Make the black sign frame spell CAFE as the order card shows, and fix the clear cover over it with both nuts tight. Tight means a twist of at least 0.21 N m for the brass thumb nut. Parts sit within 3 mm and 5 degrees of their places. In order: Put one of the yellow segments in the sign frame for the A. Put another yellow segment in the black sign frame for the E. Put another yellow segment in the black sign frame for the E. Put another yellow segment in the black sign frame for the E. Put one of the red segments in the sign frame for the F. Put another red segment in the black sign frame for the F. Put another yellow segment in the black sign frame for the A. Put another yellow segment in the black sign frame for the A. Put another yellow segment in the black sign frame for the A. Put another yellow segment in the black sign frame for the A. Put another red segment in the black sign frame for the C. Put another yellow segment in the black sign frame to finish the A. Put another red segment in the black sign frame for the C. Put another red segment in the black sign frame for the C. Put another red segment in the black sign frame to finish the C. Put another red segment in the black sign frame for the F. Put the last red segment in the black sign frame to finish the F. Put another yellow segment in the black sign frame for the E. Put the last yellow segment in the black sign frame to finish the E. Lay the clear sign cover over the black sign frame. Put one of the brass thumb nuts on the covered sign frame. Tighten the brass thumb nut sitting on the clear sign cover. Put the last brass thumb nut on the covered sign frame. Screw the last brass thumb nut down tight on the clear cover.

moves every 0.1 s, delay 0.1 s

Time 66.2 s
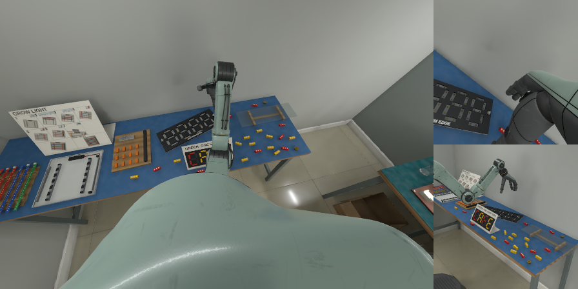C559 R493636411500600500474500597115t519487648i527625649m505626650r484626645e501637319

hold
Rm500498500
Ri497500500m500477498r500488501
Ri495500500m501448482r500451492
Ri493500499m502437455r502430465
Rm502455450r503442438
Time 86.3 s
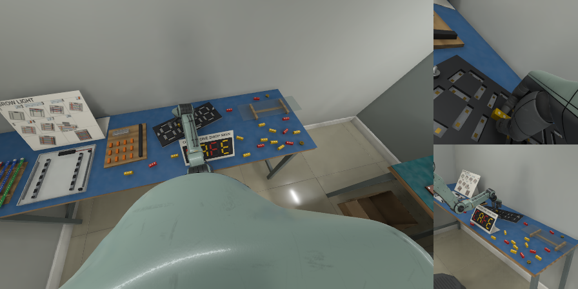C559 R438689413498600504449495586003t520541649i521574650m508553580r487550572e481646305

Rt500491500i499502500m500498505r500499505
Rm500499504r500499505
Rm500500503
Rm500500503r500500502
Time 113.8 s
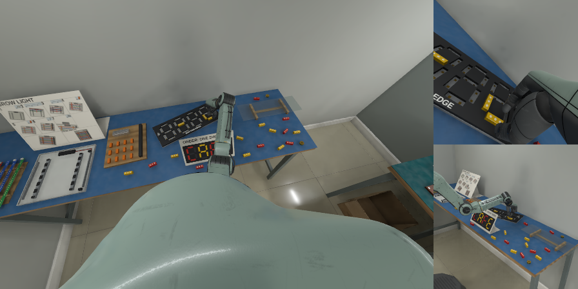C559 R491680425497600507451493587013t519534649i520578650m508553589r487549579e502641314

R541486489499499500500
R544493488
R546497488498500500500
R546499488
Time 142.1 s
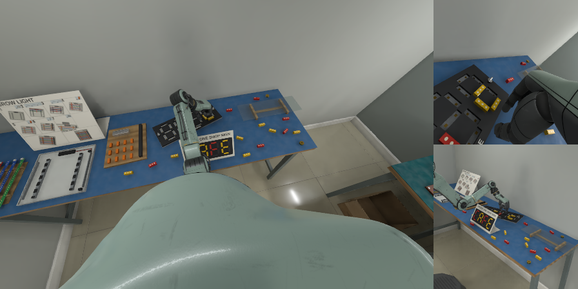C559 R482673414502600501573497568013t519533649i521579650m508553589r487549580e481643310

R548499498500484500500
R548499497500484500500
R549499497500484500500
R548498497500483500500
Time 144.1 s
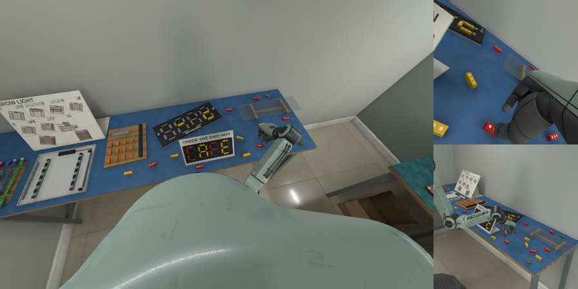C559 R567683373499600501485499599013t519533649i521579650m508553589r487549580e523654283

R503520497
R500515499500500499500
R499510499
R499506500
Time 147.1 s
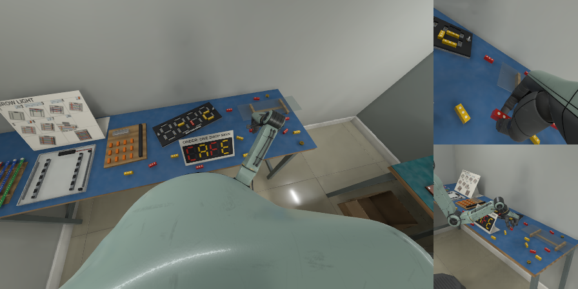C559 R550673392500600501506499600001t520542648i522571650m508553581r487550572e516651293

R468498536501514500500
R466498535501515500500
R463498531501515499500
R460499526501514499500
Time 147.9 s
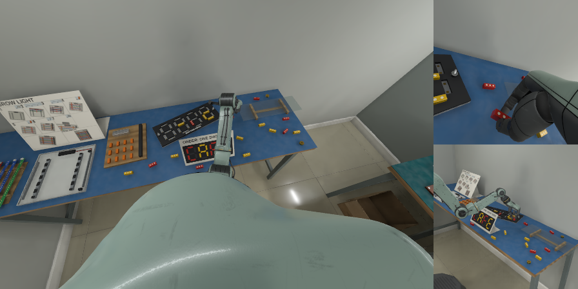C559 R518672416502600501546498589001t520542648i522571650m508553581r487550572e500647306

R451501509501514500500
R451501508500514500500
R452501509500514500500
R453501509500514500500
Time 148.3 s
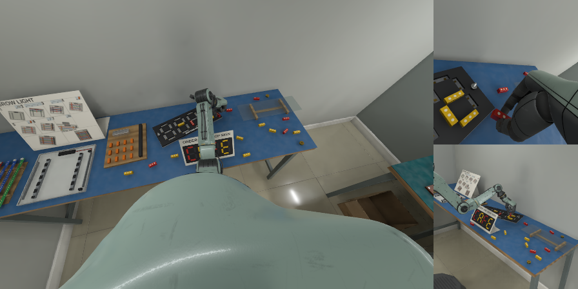C559 R497673420502600501565498576001t520542648i522571650m508553581r487550572e488643312

R452501509500514500500
R452501509500514500500
R454501508500514500500
R455501507500512500500
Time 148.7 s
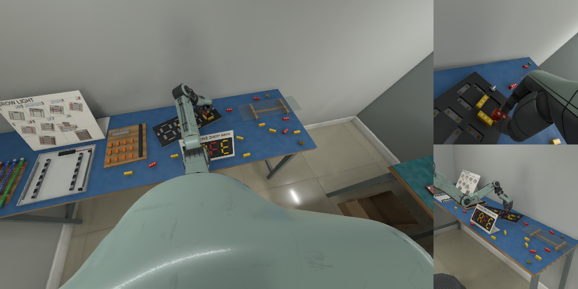C559 R473674425502600501582498557001t520542648i522571650m508553581r487550572e472630323

R455503507500507500500
R458507507500503500500
R466512506
R475515505
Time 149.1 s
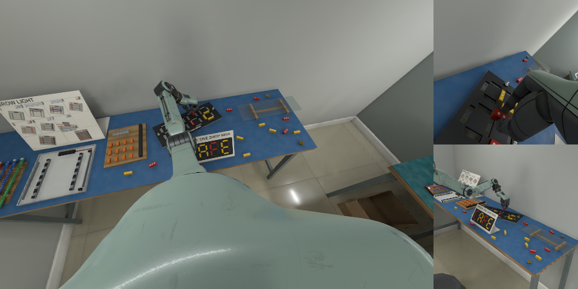C559 R454676428503600501587497549001t520542648i522571650m508553581r487550572e461616330

R486518503
R493519501
R498517500
R500512500
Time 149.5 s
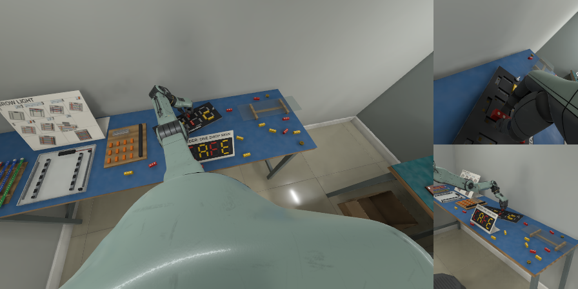C559 R448684429503600500587497549001t520542648i522571650m508553581r487550572e457608334

R501508501
R501506500
R500503500
hold
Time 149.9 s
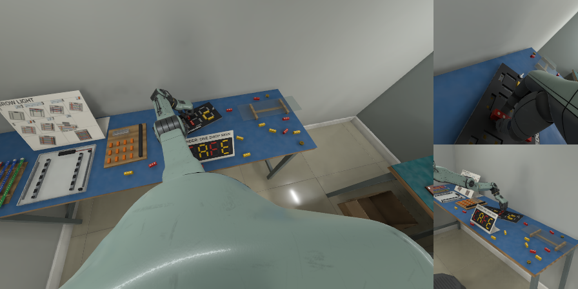C559 R448688429503600501587497549001t520542648i522571650m508553581r487550572e456605335

hold
hold
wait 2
R500501500
hold
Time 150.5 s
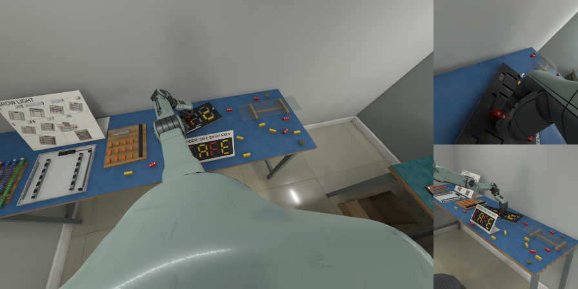C559 R448688429502600501587498549001t520542648i522571650m508553581r487550572e456605335

R500501500
hold
R500501500
hold
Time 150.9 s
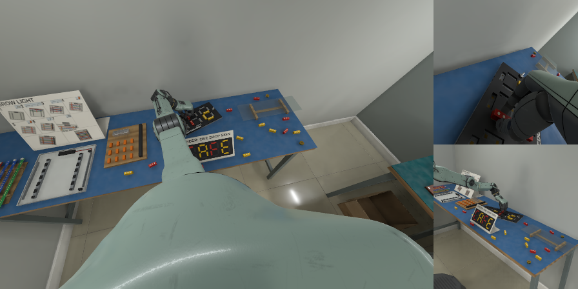C559 R448689429502600501587498549001t520542648i522571650m508553581r487550572e456603336

hold
R500500500
hold
hold
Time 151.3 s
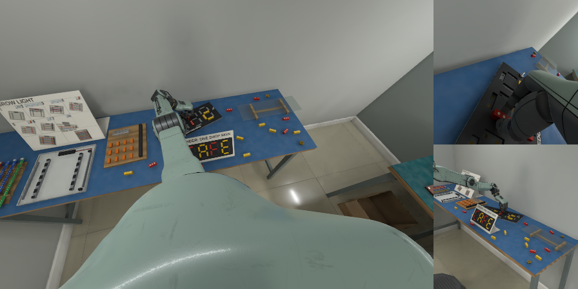C559 R448689429502600501587498549001t520542648i522571650m508553581r487550572e456603336

Rt501504499i500496499r500500499
Rt500501500i500499500r500500499
Rt500499500i500501500r500500501
Rr500500501
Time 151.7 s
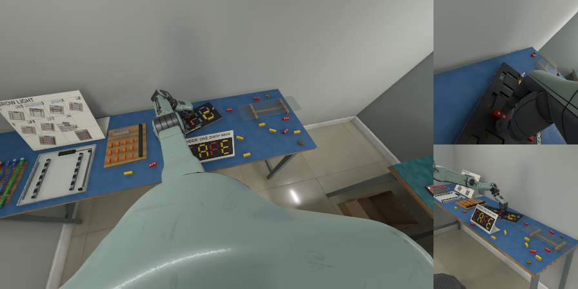C559 R448689429502600501587498549002t520542649i521571650m508553581r487550571e456603336

Rt500499500i500501500
Rt500499500i500501500
Rt500496500i499504500
Rt500495500i499505500m500500503r500499502
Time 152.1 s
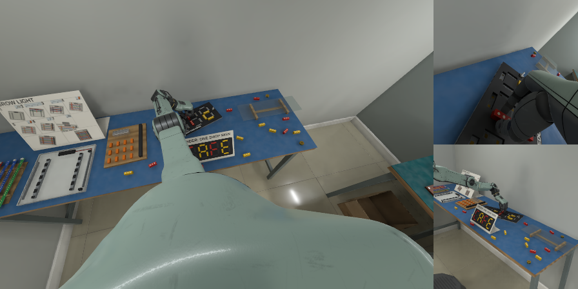C559 R448689429502600501587498549004t519540649i521573650m508553581r487550572e456603336

Rm500500506r500499505
Rm500500506r500499505
Rt500499500m500499504r500500504
Rm500500503r500500503
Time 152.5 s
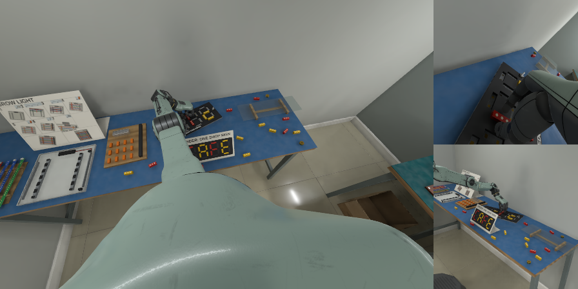C559 R448689429502600501587498549011t519535649i521577650m508553586r487548577e456603336

hold
hold
R500494500t500499500i500501500
R500488500
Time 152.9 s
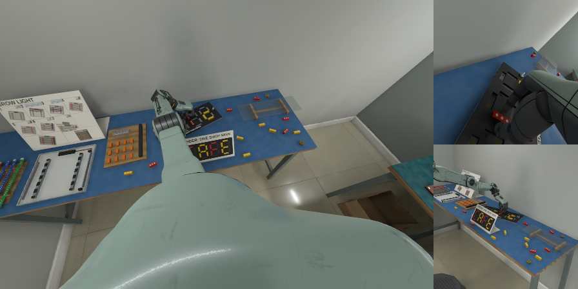C559 R448688429502600501587497549012t519535649i521578650m508553589r487548580e457605335

R502486499t500499500
R506482499
R509480499
R513480498
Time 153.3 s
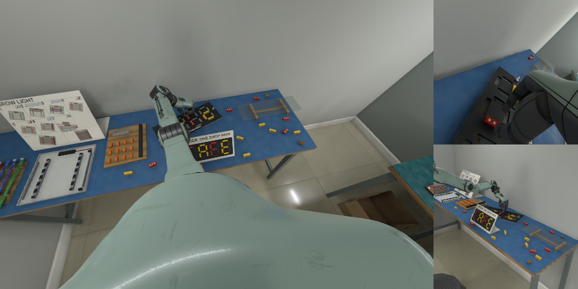C559 R450680429502600501587498549013t519534649i521578650m508553589r487548580e459614331

R522483496
R531487495500498500500
R538492495500496500500
R544496495499494500500
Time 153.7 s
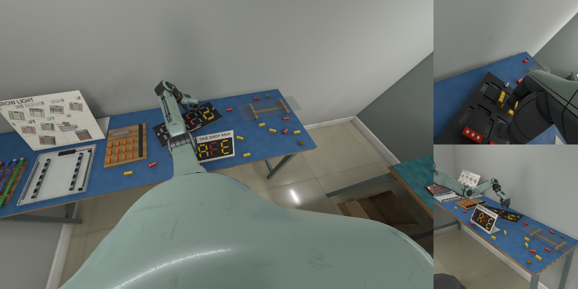C559 R463673427502600501586498552013t519534649i521578650m508553589r487548580e468625326

R548498495499492500500
R548499494500492499500
R547500494500492499500
R547500494500492500500
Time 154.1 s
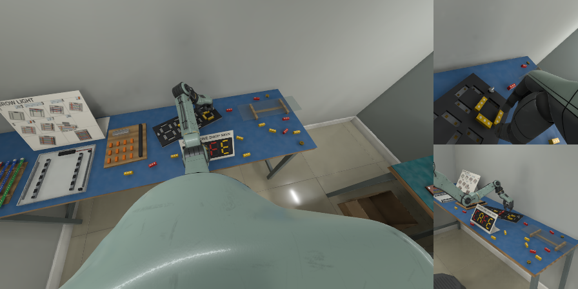C559 R484673424502600501578498562013t519534649i521578650m508553589r487548580e480636319

R547500495500492500500
R547499495500492500500
R547499494500492500500
R547499493500492500500
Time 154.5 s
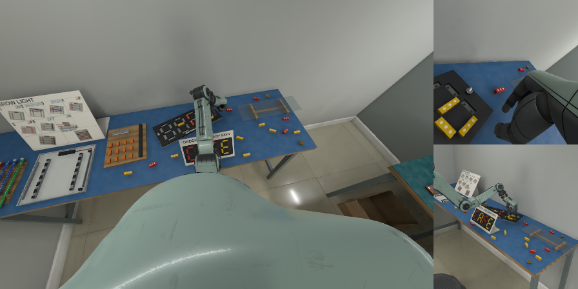C559 R505673422502600501570498572013t519534649i521578650m508553589r487548580e491641314

R548498494500492500500
R548499494500492500500
R547500494500492500500
R546500493500492500500
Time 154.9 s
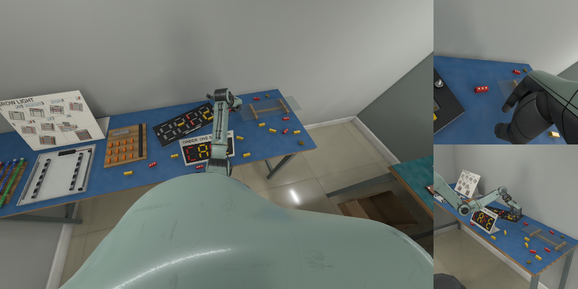C559 R526672419501600501560499580013t519534649i521578650m508553589r487548580e502644311

R546501491500492500500
R546502490500492500500
R547503489500492500500
R546504488500492500500
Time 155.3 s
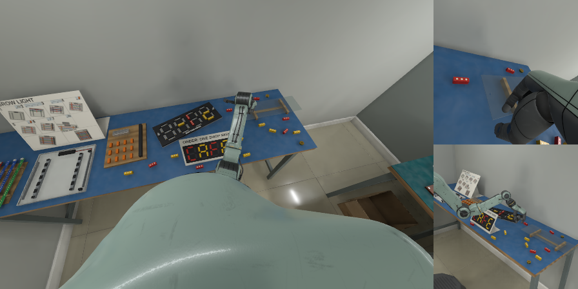C559 R547673414501600501549499587013t519534649i521578650m508553589r487548580e512644308

R546504487500492500500
R546504486500492500500
R545504487501493500500
R545505487500496500500
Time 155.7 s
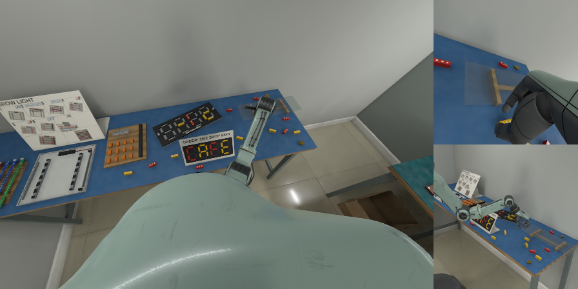C559 R565675409501600501539499592013t519534649i521578650m508553589r487548580e520643306

R545506487500498500500
R544508488
R538513489
R530518491
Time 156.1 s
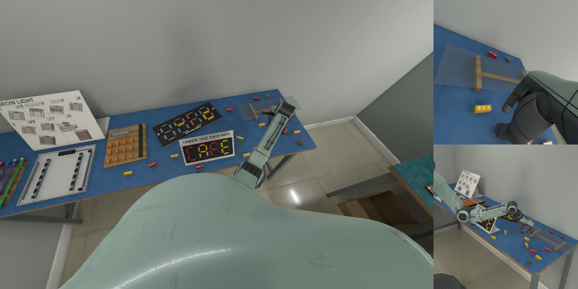C559 R585678404500600501536499593013t519534649i521578650m508553589r487548580e530641304

R520521494
R510523496
R503520498
R500515499
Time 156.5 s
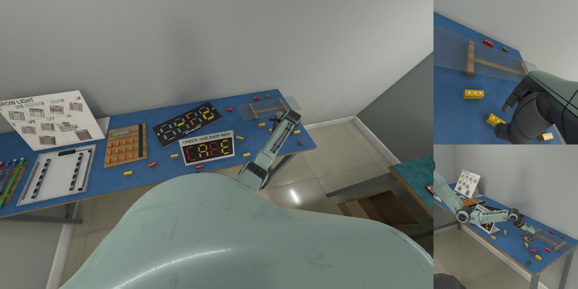C559 R593689401500600501536499593013t519534649i521578650m508553589r487548580e534640303

R500510500
R499507500
R499504500
hold
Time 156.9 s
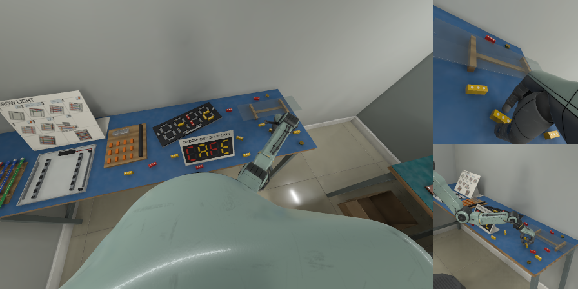C559 R593692401500600501536499593013t519534649i521578650m508553589r487548580e534640303

R500500500
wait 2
Rt500504500i500496500
Rt500505500i500494500
Rt500505500
Rt500505500i501494500
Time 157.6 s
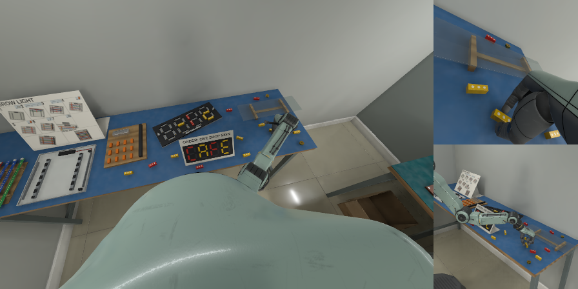C559 R593692401501600501536499593008t519537649i521575650m508553589r487548580e534640302

Rt500504500i501494500
Rt500504500i501494500
R500500499t500502499i500496499
Rt501505498i501494497m500500497r500500497
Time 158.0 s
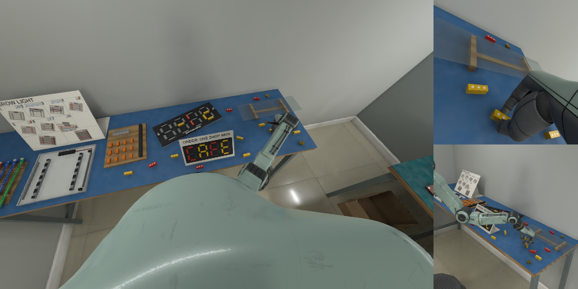C559 R593692401501600501536499593002t519540649i521570651m508553589r487548580e534640303

Rm500500496r500500496
Rt501508498i501493498
Ri501494499m500500496r500500497
Rm500500496r500500497
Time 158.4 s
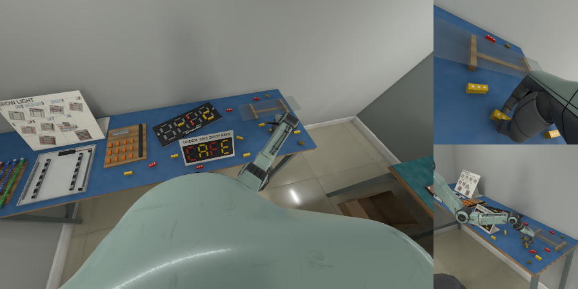C559 R593692401501600501536499593001t520541648i521570650m508553585r487548576e534640302

hold
Ri501493498m500500497r500501497
hold
hold
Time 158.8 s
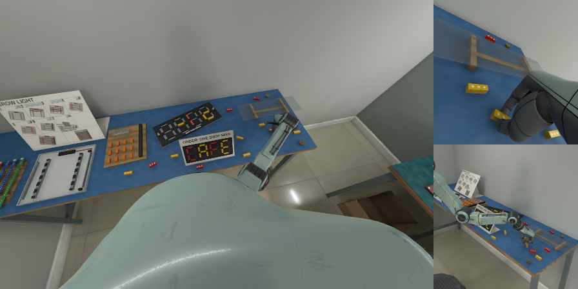C559 R593692401501600501536499593001t520541648i522570651m508553581r487549572e534640302

R500492500
R499482500
R495473501
R489468503
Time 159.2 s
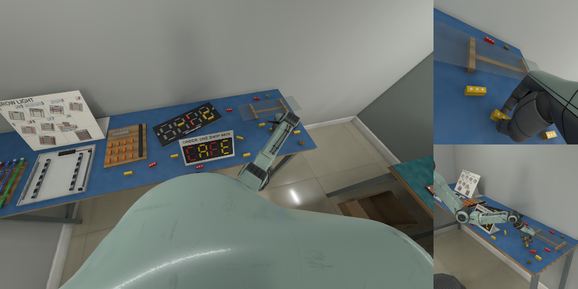C559 R592687401501600501536499593001t520541648i522570651m508553580r487550571e534640303

R478470506500501500500
R466477508500503500500
R458486510499505500500
R455493511499507500500
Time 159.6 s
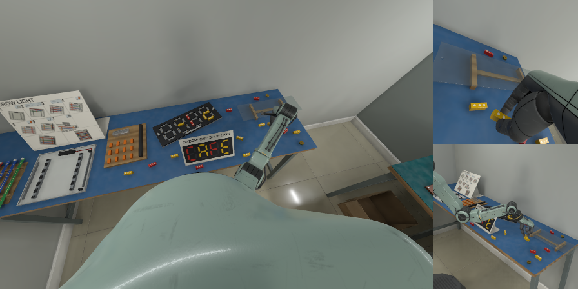C559 R583676403501600502538498592001t520541648i522570651m508553580r487550571e529641304

R454497512500507500500
R454498512500507500500
R454498512500508500500
R454498512500508500500
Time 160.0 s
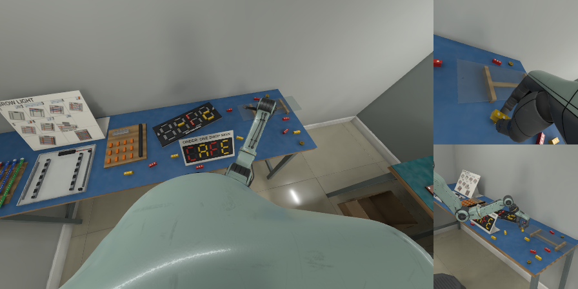C559 R563674408501600501548498588001t520541648i522570651m508553580r487550571e519645305

R453498511500507500500
R453499510500507500500
R454499509500508500500
R454499506500508500500
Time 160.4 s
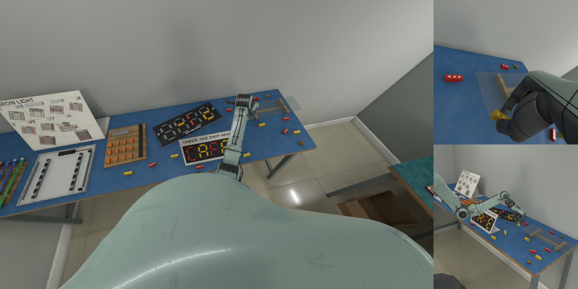C559 R539673414502600502560497580001t520541648i522570651m508553580r487550571e506645307

R453499504500507500500
R453500501500507500500
R453500499500507500500
R453501498500508500500
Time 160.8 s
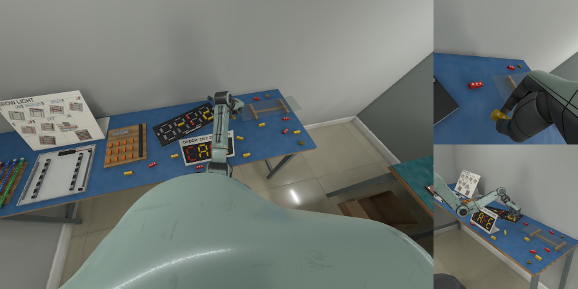C559 R518673415502600502569497572001t520541648i522570651m508553580r487550571e496646308

R453501497500508499500
R453501497500507499500
R453501497500507500500
R453501497500508500500
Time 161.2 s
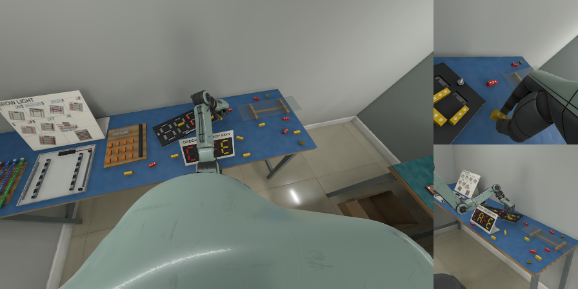C559 R497673414504600503577495563001t520541648i522570651m508553580r487550571e485644309

R452501497500508500500
R452500497500507500500
R452500496500507500500
R452501496500507500500
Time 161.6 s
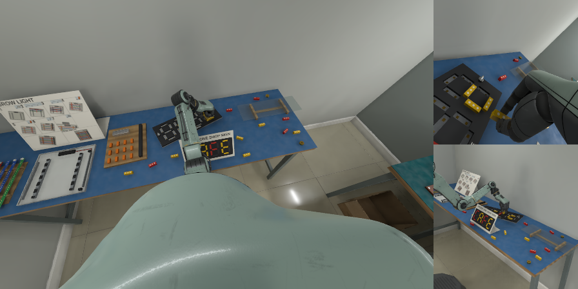C559 R479673413505600503583495555001t520541648i522570651m508553580r487550571e477641312

R453503496499505500500
R456507496
R463512497500500501500
R472516498
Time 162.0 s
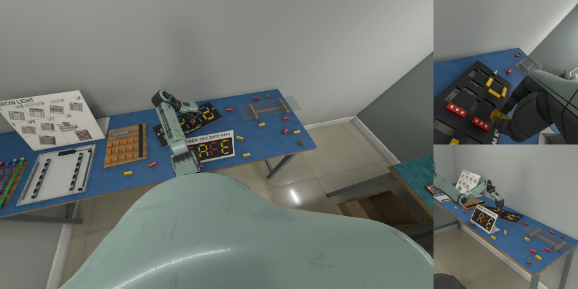C559 R458675411505600502587494548001t520541648i522570651m508553580r487550571e466635315

R483519498
R492519499t501506499i501492498r500501500
R497516500
R500512500
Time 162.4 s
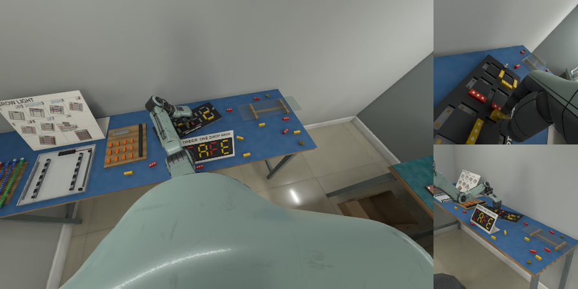C559 R449684410505600502587495548001t519541649i522569651m508553580r487550571e462634314

R501508500
R501506500
hold
hold
